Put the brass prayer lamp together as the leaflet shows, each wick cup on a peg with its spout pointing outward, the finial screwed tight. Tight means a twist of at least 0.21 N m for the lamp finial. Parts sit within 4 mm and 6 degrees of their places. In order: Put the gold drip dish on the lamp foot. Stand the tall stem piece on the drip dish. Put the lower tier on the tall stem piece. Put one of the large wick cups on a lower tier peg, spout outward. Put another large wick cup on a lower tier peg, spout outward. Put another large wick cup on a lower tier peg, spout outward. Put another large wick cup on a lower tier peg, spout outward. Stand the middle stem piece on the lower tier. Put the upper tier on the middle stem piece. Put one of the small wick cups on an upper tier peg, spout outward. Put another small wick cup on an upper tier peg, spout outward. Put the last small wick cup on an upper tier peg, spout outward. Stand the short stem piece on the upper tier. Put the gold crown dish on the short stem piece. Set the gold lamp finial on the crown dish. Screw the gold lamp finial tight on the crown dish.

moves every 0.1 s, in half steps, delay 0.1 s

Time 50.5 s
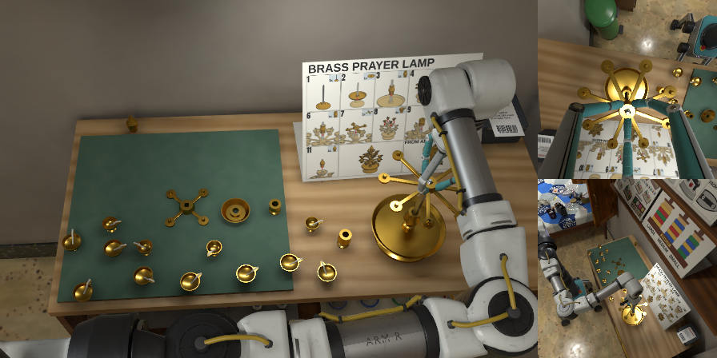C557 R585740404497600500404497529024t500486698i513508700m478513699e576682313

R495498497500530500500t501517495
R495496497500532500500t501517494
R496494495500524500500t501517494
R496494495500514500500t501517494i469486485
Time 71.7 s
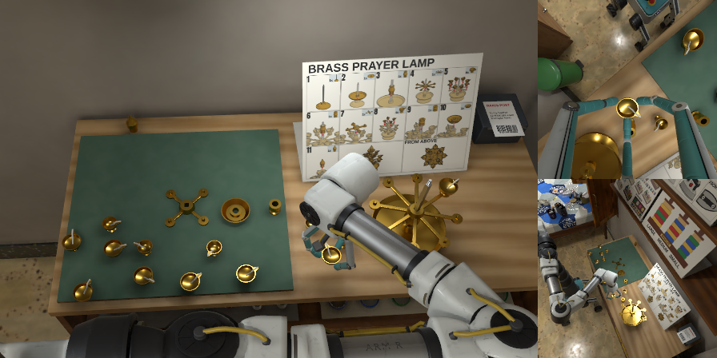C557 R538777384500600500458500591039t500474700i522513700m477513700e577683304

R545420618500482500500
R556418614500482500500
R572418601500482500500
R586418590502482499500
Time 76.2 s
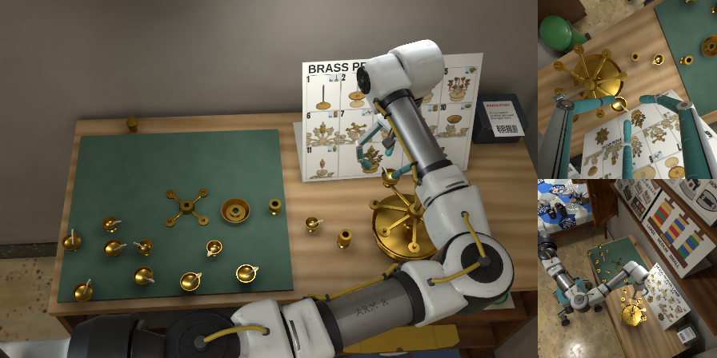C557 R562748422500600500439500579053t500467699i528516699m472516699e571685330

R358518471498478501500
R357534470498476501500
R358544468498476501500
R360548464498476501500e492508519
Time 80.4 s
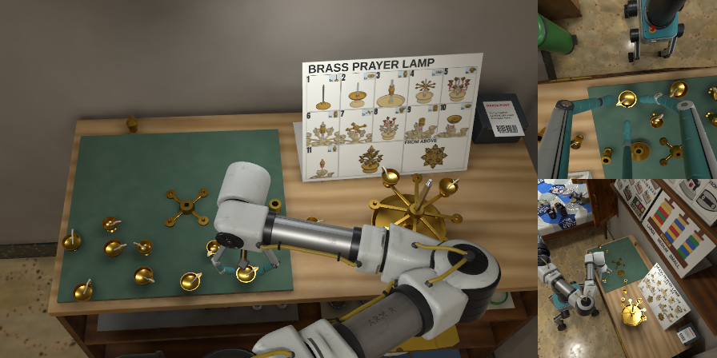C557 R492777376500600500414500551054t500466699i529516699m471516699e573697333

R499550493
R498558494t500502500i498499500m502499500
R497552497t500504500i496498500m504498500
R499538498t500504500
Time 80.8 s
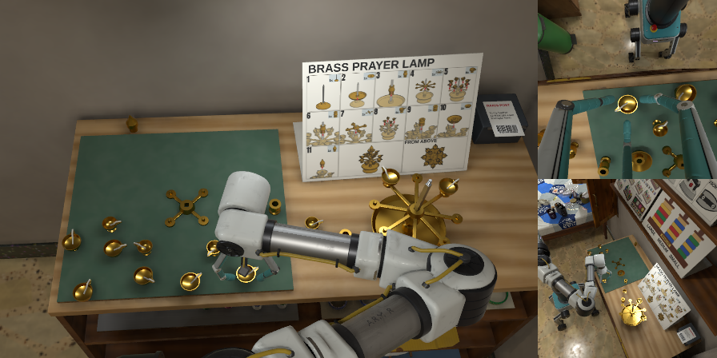C557 R492785375500600500414500550052t500467699i528516699m472516699e572700333

Rt500504500i496498500m504498500
Rt500504500i496498500m504498500
Rt500504499i495497499m505497499
Rt500513496i483490495m516491495
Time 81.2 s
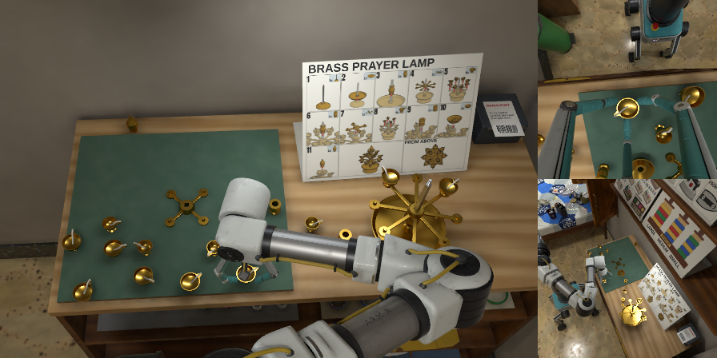C557 R493789375500600500414500550040t500473699i523513699m477513699e572702332

Rt500502500i497498500m502499500
Rt500506499i491495498m509495498
R497494497t500511497i485492495m516491495
R497486497m515491495
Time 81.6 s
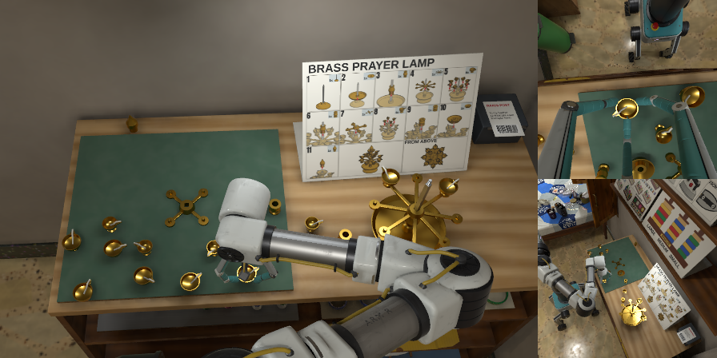C557 R493789375500600500414500550036t500475699i521512699m479512699e572702332

R499472498t500508498i488494496m512494496
R499460498t500506499i491494497m510494497
R499456498i491495497m509495497
R497460497t500505499i492495498m509495498
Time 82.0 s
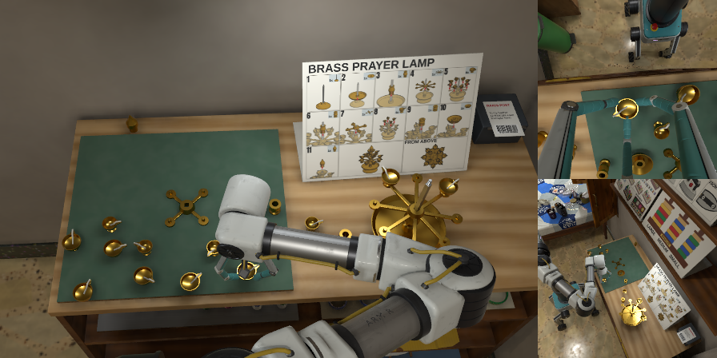C557 R493785375500600500414500550035t500476698i520512699m479512699e572701332

R499472498i492496498m508496498
R499484498t500505499i493497498
Rm507496498
Rt500504499
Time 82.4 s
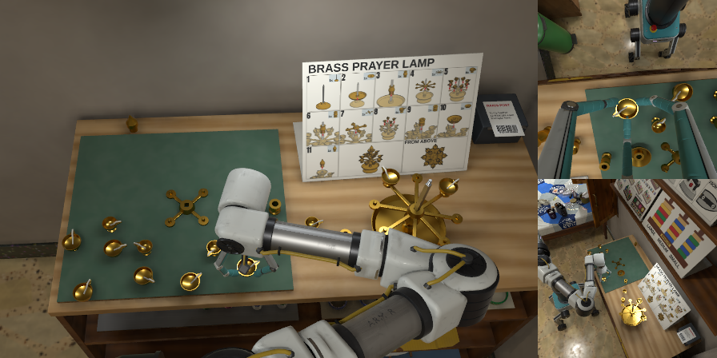C557 R493781375500600500414500550035t500476698i520512699m479512699e573699332

Ri494497498
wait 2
R513492500t500505499i492496498m508496498
R534486501m509496498
R568474504500504500500
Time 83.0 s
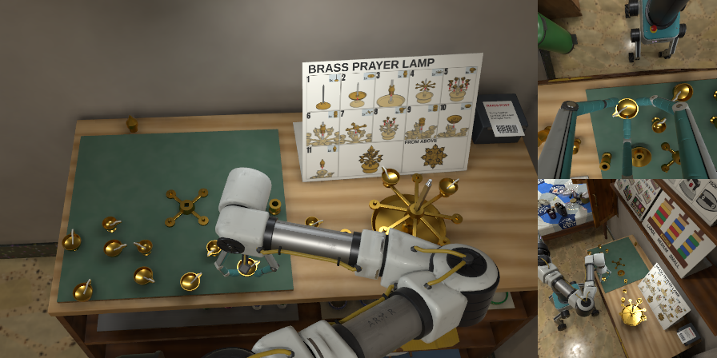C557 R493780375500600500414500550036t500475698i520512699m479512699e573699332

R599462505500510500500
R622454507500518500500
R634450507502526499500
R638448509502530499500t500504499i493497498m507496497
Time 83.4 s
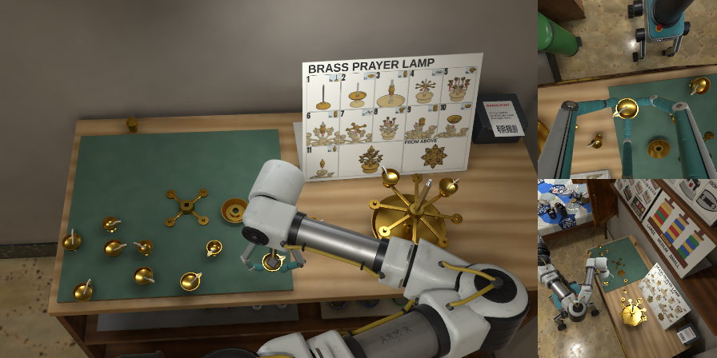C557 R509775376500600500417500555036t500476698i521512699m479512699e579694321

R641448509500534497500m507496498
R641448509499534498500
R641448509499534498500t500505499i492496498m509495498
R640448510500534500500t500506499i491496498
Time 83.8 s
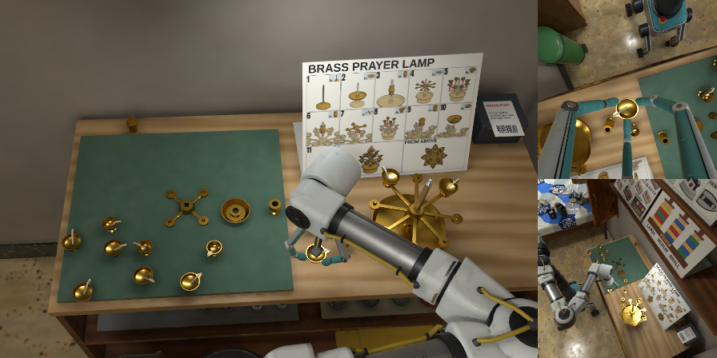C557 R531768378500600500428500569036t500476698i520512699m479512699e584687306

R640446510502534499500
R639446513502534499500t500505499i492496498
R639448516500534497500t500504499i493497498m508496498
R639448519499534498500t500503499i494497498m507496498
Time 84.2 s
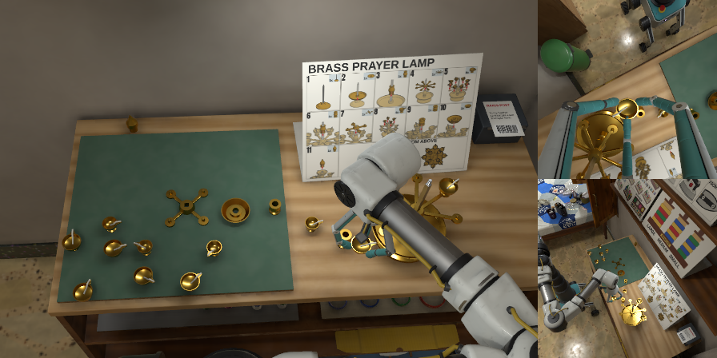C557 R554760381500600500442500581035t500476699i520512699m479512699e586682295

R640448523499534498500t500502500i495498499m506497499
R638446530500532500500
R634448535502530499500m507497498
R630448546500522497500i495498499m506497498
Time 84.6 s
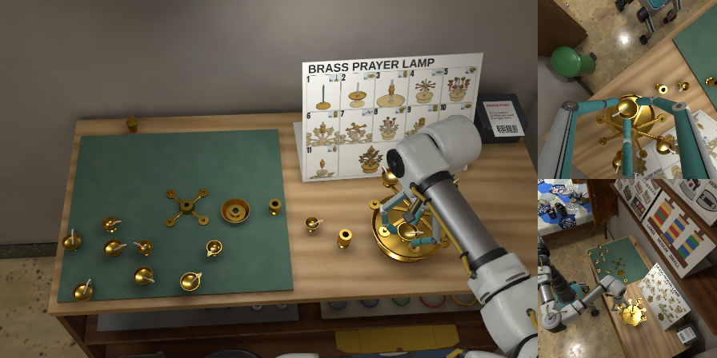C557 R576752385499600500458500591036t500475699i521512699m478512699e587681293

R625452556500514497500t500502499i497499499m505498498
R617464565t500501500i498499500m503498499
R605482566e484516588
R581508555t500503500i495498499m506497499e485514577
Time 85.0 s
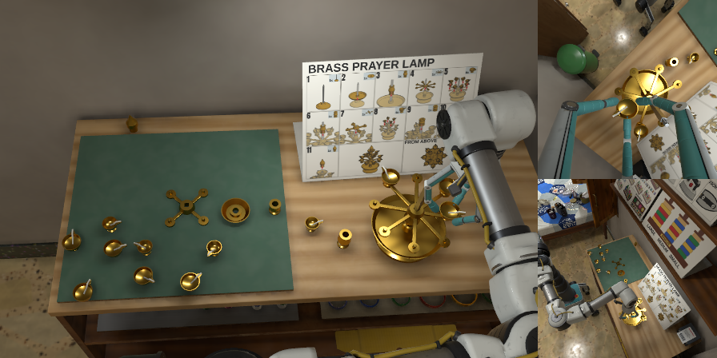C557 R596745394500600500465500594037t500475699i521512699m478512699e586683301

R557528539t500504499e487508554
R530536522t500502499i496499499m505498499
R515532509t500501499i498500499m503498499
R504522502t500499500i499500499m502499499
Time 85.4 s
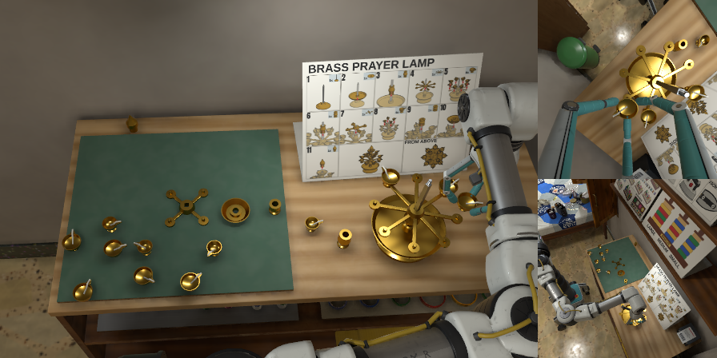C557 R606750401500600499465500594036t500475699i521512699m478512699e583684311

R499514498t500501500i498500499m503498499
Rt500503500i495498499m505497499
Rt500507499i491496498m509495498
Rt500507498i490495497m511494497
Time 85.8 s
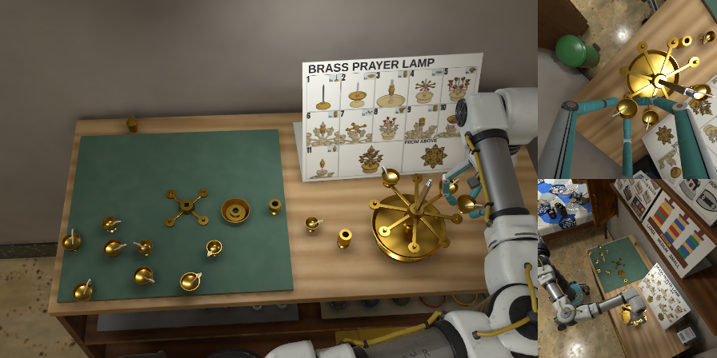C557 R606752401500600500465500594036t500475699i521512699m478512699e583685311

Rt500504499i494497499m507496498
Rt500502499i496498499m505498498
Rt500501500i497499500m504498499
Ri497499499
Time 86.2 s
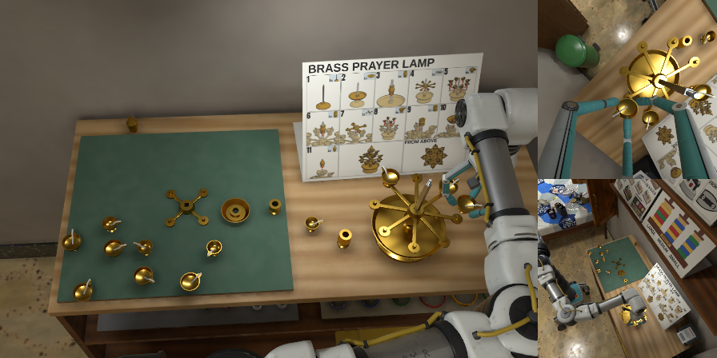C557 R606752401501600500465500594036t500475699i521512699m479512699e583685311

Ri496499499m505497499
hold
Rm505498499
R497504497501500502500i497499499
R497516497
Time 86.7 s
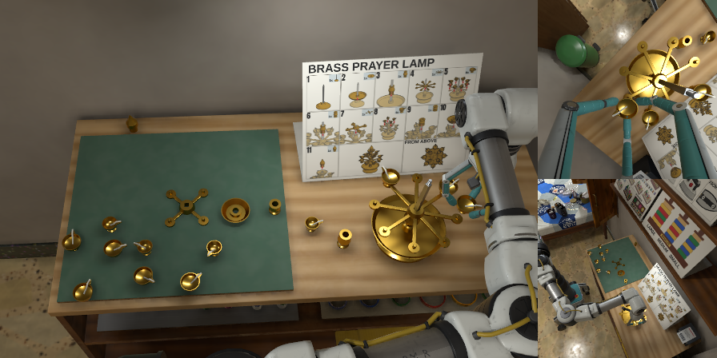C557 R606752401501600500465500594037t500475699i521512699m478512699e583685311

R499528498501498502500m504498499
R499536498
R497536500
R496530498
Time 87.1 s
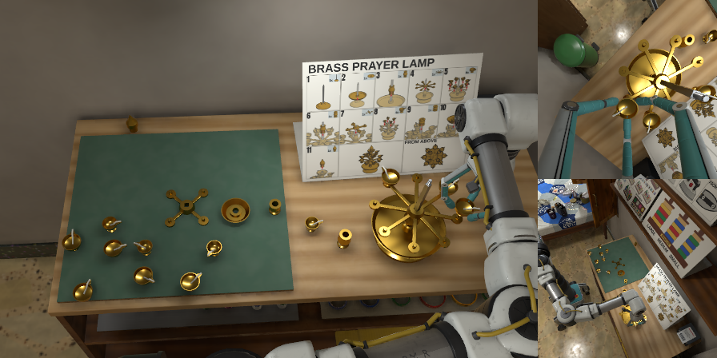C557 R606756401500600500464500593037t500475699i521512699m479512699e583685311

R497522497
R497516497
R497510497
hold
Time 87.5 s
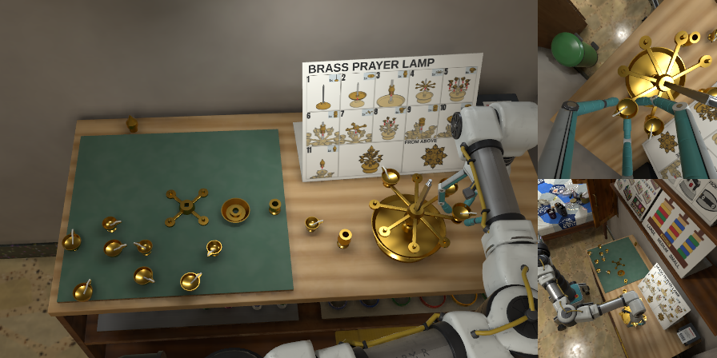C557 R606761401500600500464500593037t500475699i521512699m479512699e583686311

hold
R497498497
hold
hold
Rt500501500i499499500m502499500
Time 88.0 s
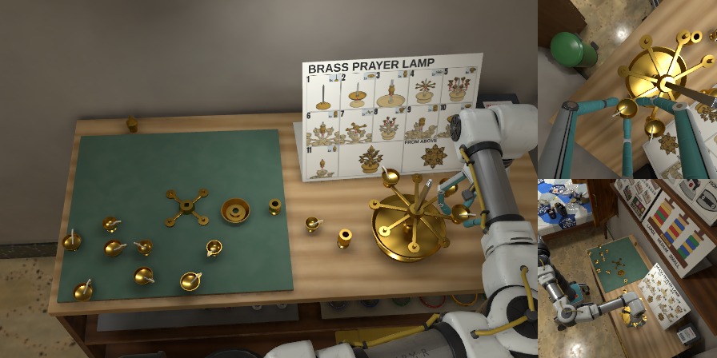C557 R606762401500600500464500593037t500475699i521512699m479512699e583686311

Rt500499500i500500501m500500501
R497494497i501501500m499500500
Rt500498500i501501500m499501500
Rt500498500i502501499m498501499
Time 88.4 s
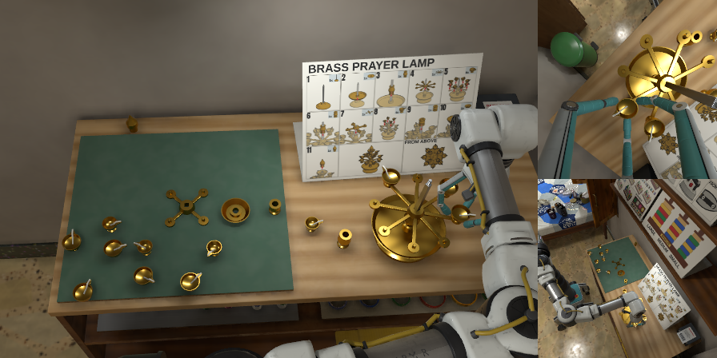C557 R606762401500600500464500593039t500474699i522513699m478513699e583686310

Rt500497500i503502500m497502500
Rt500495500i505503500m495503500
hold
Rt500497500
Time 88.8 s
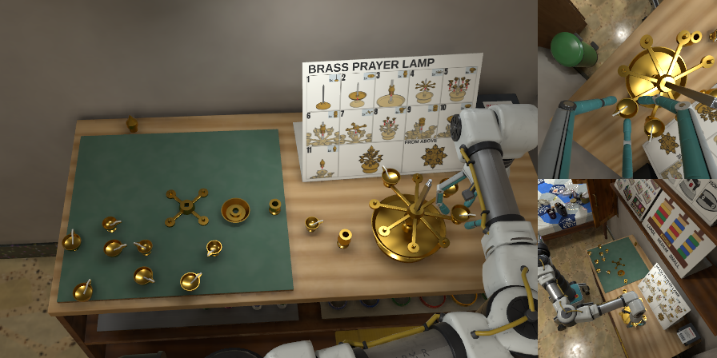C557 R606762401500600500464500593048t500469699i526515699m474515699e583686310

hold
R496488498i501500500
R496474498
R492444496
R487412490
